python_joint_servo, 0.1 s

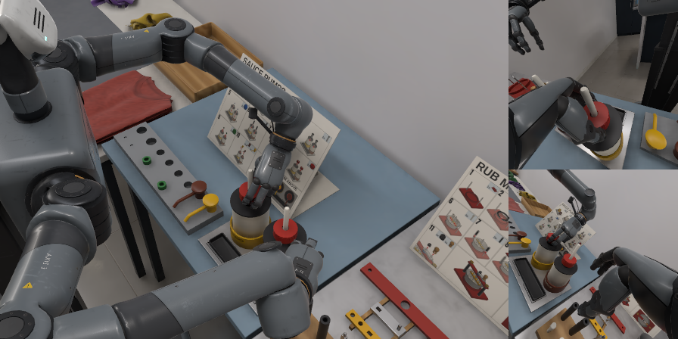R joints 81 128 -90 126 151 -42 -57, 430 -355 1143, 12 24 -96, 68 68 26, 73, tips 16 2 123, 28 91 125, 6 91 124, -13 40 66. L joints 80 32 -75 82 128 -78 -51, 453 -56 1043, -33 17 -93, 46 89 0, 48, tips 16 -13 124, 26 -77 125, 6 -77 125, -14 -43 56. Torso joints 758. Base. Camera 195 -784 1967, 23 63 -74, 94 -35 0
right.servo_j([1.422, 2.237, -1.575, 2.199, 2.633, -0.736, -0.998])
right.gripper.move(0.073)
right.move_thumb(0.016, 0.002, 0.123)
right.move_index(0.028, 0.091, 0.125)
right.move_middle(0.006, 0.091, 0.124)
right.move_ring(-0.013, 0.040, 0.066)
left.servo_j([1.397, 0.554, -1.316, 1.436, 2.238, -1.360, -0.888])
left.gripper.move(0.048)
left.move_thumb(0.016, -0.013, 0.124)
left.move_index(0.026, -0.077, 0.125)
left.move_middle(0.006, -0.077, 0.125)
left.move_ring(-0.014, -0.043, 0.056)
torso.move(0.758)
base.move(0.000, 0.000, 0.000)

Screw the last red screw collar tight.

right.servo_j([1.422, 2.234, -1.574, 2.197, 2.632, -0.735, -0.997])
right.gripper.move(0.072)
left.servo_j([1.396, 0.553, -1.317, 1.433, 2.236, -1.360, -0.887])
left.gripper.move(0.051)
left.move_thumb(0.016, -0.010, 0.124)
left.move_index(0.026, -0.079, 0.125)
left.move_middle(0.006, -0.078, 0.125)
